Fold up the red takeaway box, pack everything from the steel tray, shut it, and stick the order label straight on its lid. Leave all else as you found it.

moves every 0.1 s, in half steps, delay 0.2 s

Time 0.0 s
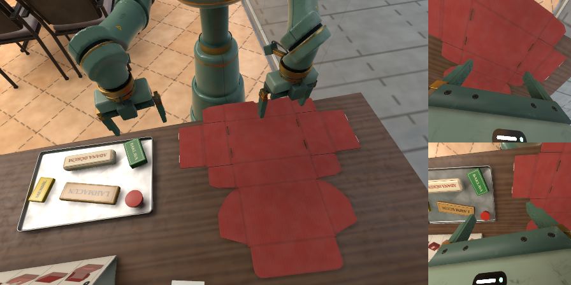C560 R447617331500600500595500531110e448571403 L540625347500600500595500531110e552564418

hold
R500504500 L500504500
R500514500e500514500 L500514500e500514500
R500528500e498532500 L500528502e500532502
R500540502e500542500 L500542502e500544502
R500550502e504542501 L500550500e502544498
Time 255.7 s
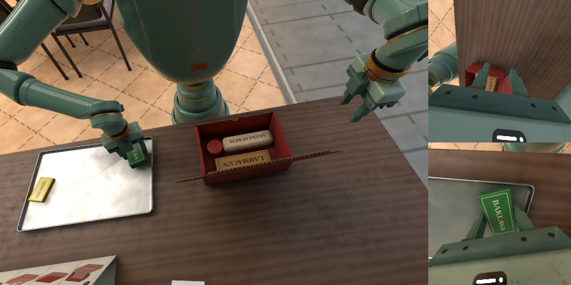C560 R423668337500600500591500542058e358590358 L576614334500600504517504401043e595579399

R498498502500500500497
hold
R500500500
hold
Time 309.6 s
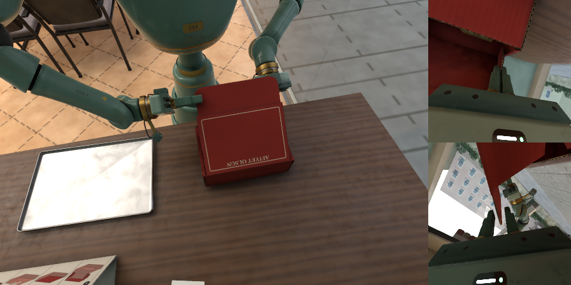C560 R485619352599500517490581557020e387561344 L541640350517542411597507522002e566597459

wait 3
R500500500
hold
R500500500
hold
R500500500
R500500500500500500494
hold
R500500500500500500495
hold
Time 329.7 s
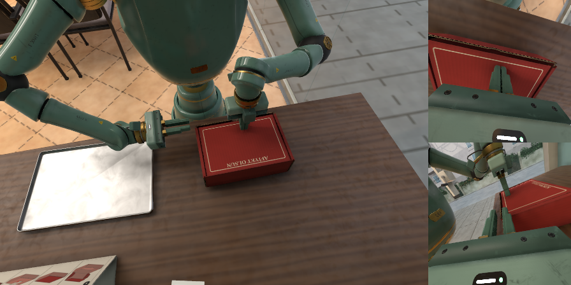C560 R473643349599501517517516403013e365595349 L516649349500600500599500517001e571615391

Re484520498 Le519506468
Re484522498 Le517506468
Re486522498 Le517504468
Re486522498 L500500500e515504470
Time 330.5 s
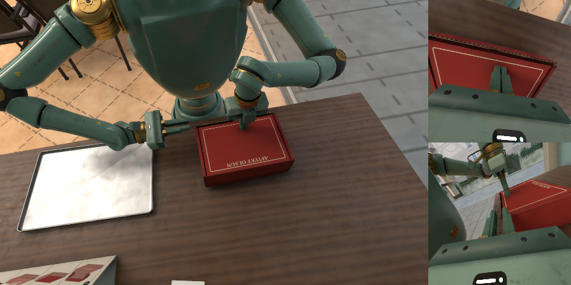C560 R473643349599501517517516403013e359603349 L516649348500600500599500517001e578617378

R500502500 L500502500
Re498510500 Le503502492
L500502502
hold
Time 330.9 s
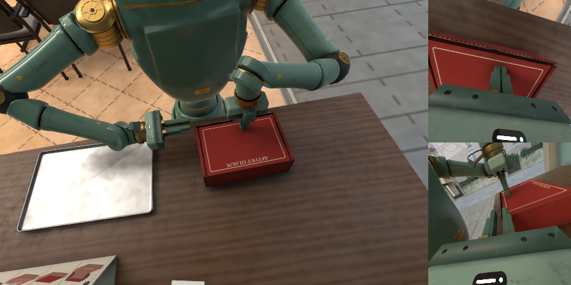C560 R473643349599501517517516403013e358605349 L516649348500600500599500517001e579617376

hold
hold
hold
R503498492504502499500 L500496500
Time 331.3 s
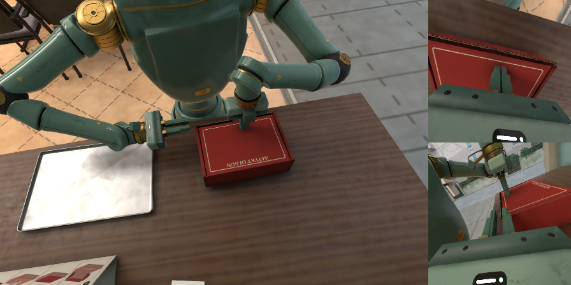C560 R473643349599501517517516403013e358605349 L516650349500600500599500517001e579617376

R507494483507504497504 L500490500e507484493
R512490473509508495500 L500486500500500502500
R516486462513510494500 L500484500e509478495
R517482454515512492500 L500480500499500504500
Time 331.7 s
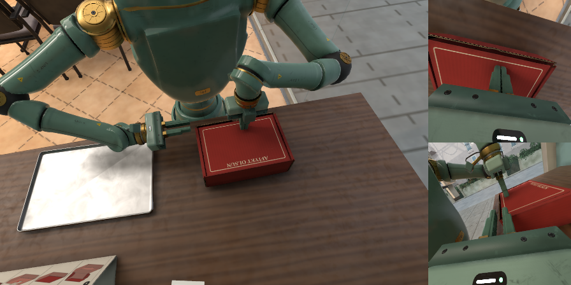C560 R474642347599499515515519403017e359607348 L516648348500600500599500517001e580615375

R518478446517514492500 L500478502
R517478442520516491500 L500480500499500504500
R515478440520518489500 L500482498499500504500
R515480442518518489500 L503486496497500506500
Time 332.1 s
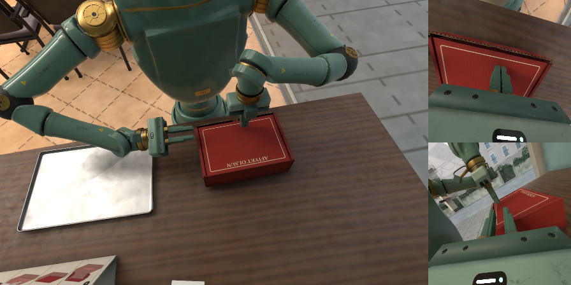C560 R478638336600492505507530405017e362609345 L516644348498600500599502517001e581611374

R515484442518516489500 L503486494495500507500
R513484441518518489500 L503488494495500507500
R509484439518518489504 L503488492495500507500
R507488438520518489500 L505488493497498508500
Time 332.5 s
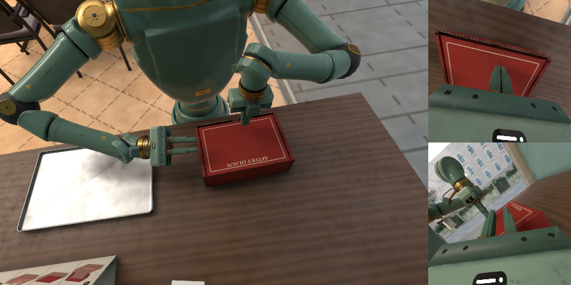C560 R481635325599485494500542409017e364612344 L516641348494600498598507517001e582611375

R507490440520518489500 L505488491497498508500
R507492442518518489500 L508490489495500507500
R505494442518520489500 L508490487495500507500
R503494440518520489500 L510488487495500507500
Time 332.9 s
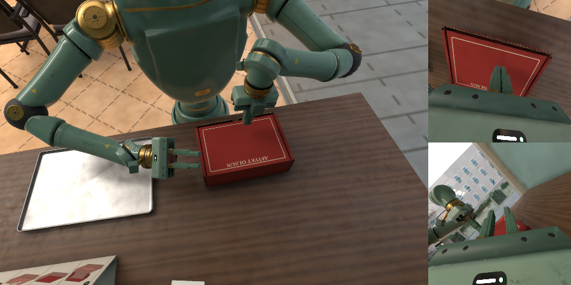C560 R484632310595479477492556418021e368617342 L517638345487599494598513517001e585612378

R503496440518518489500 L510490485495498507500e503516509
R501500441518518489500 L511490483495498507500
R498504445518520487500e521520495 L511492481495500507500
R496502447518520487500 L513490482495500507500
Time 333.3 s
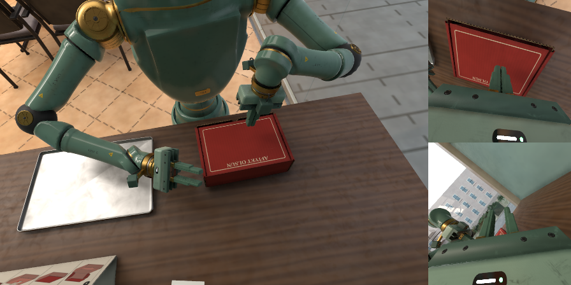C560 R485631296589475461488568427021e372622341 L519636342482598490597520517001e586615380

R494502447518518489504 L513492482495500507500
R494504447518518489500 L513494478495498507500
R493502448518518489500 L514494476497498508500
R493506450518518489500 L514496476497500508500
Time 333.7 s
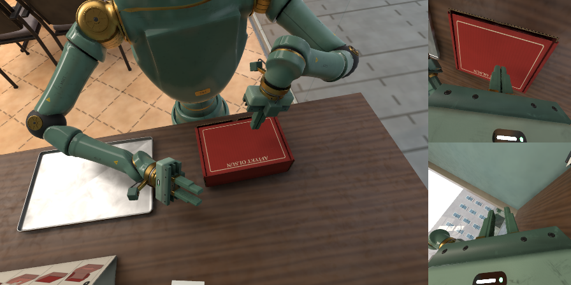C560 R484631284580473446485578439025e377626340 L522634338476596487595526516001e586618382

R491508454518518489500 L516496476495500505500e493520505
R490512460518518490500 L515498478495500505500
R491512466515516492503 L513498480495498505500
R492510474511512494500 L510500485
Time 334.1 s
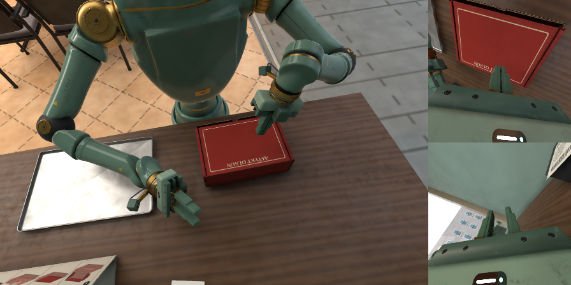C560 R482633274570475433485587452025e381630340 L526634332472595484594531516001e585621383

R494504485507508495496 L507498491497500504500
R495504493 L505498495
hold
hold
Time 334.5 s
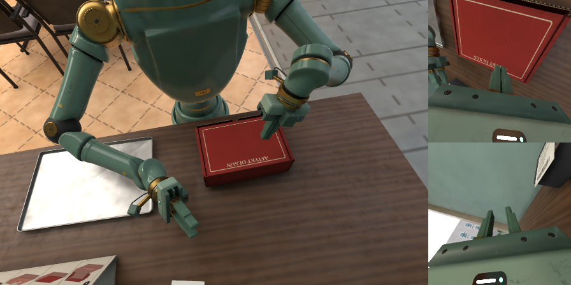C560 R481635269564478426486591460024e383631340 L528634329468593482593534516001e585623384

hold
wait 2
R498500498502502498500
R495502491505504497500
R494506485507506495500
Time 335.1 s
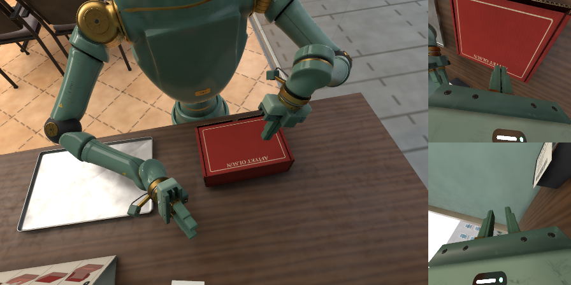C560 R481635268563478425486591461024e383631340 L528634329469593482593534516001e585623384

R493510481509508495500
R489512478511510494500
R487514476513512492500
R487516476513512492500
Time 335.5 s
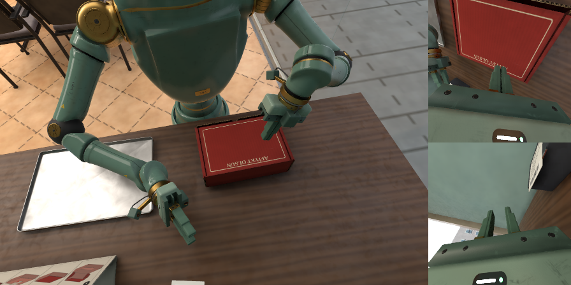C560 R479637264558480421488594468024e385633340 L528634329469593482593534516001e585623384

R489516476513512492500
R487518478513514492500
R487518480513514492500e513504496
R489522480515512494500
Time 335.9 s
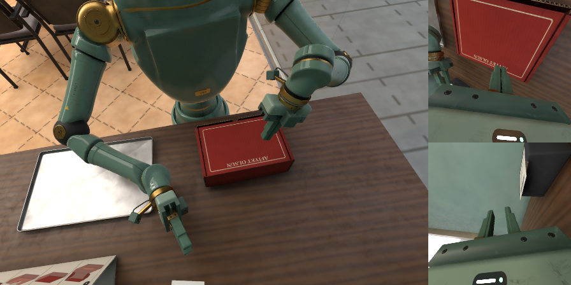C560 R477641259549485414491597479024e388635340 L528634329469593482593534516001e585623384

R491522480515512494500
R489522480513512492500
R489524482513512492500
R490526484513510494500
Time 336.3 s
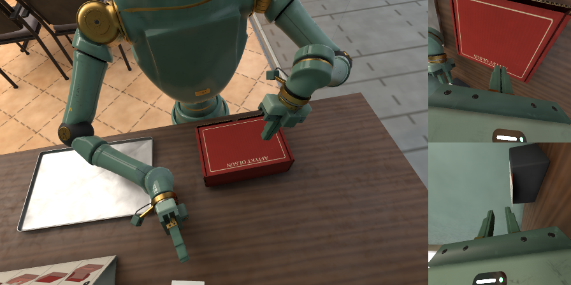C560 R474646254540493409495599490024e391637340 L528634329469593482593534516001e585623384

R492524489511510494500
R493518493509508495500
R497510495507504497500
R498502498
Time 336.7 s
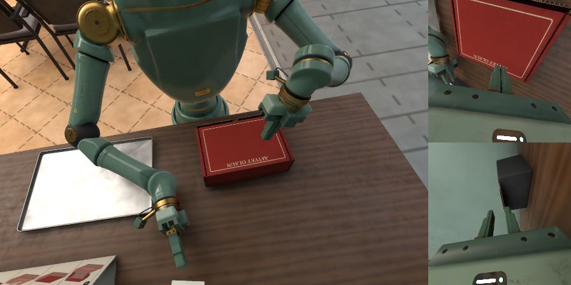C560 R473651251534499406499600498024e394639340 L528634329469593482593534516001e585623384

hold
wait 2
R501500496500502500503
R503500490500502500497
R506500485500500500500
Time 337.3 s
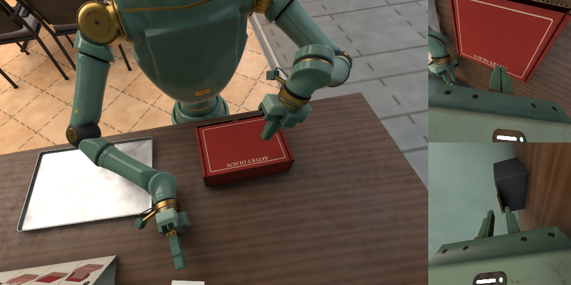C560 R472652251533500406500600500024e394639340 L528634329469593482593534516001e585623384

R507498481500500500494
R507498479
R507498479
R505500479
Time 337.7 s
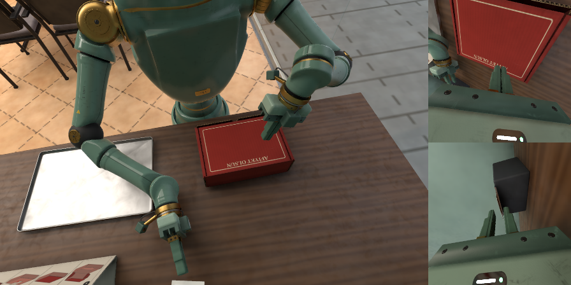C560 R474652247532500405500600500019e398638338 L528634329469593482593534516001e585623384

R505500481500500500497
R504500484500500500507
R504498488
hold
